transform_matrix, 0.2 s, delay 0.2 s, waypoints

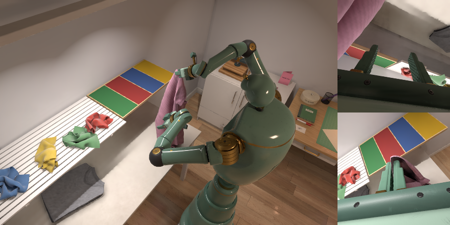R 505 -2 1503, 81 -11 -57, -23 -96 -14, 3. L 473 147 1218, 68 4 -74, -20 97 -13, 61. Base. Camera -137 934 2302, 42 -58 -70, -76 -64 8
right matrix: 0.537 -0.230 0.811 0.505 -0.247 -0.963 -0.109 -0.002 0.806 -0.142 -0.574 1.503; gripper: 0.003
left matrix: -0.709 -0.202 0.675 0.473 -0.235 0.971 0.043 0.147 -0.664 -0.129 -0.736 1.218; gripper: 0.061
base: 0.000 0.000 0.000

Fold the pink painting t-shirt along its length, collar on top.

right matrix: 0.517 -0.279 0.809 0.516 -0.276 -0.949 -0.151 0.011 0.810 -0.145 -0.568 1.509; gripper: 0.004
left matrix: -0.680 -0.205 0.704 0.453 -0.226 0.972 0.066 0.097 -0.698 -0.114 -0.707 1.198
